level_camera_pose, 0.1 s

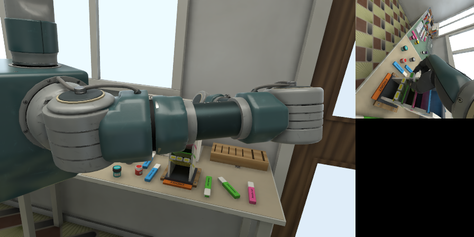R 10 360 771, 7 91 40, -97 -2 23, 12, tips 16 28 124, 16 64 126, 6 45 63, -10 43 56, -22 42 51. Base. Camera 542, 3 32 95, 100 -8 0
R502590443507591540403498523012t500500500i500500500m500500500r500500500l500500500 B500500500

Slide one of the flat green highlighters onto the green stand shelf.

R502590443507591540403498523014t500498500i500502500r500499500
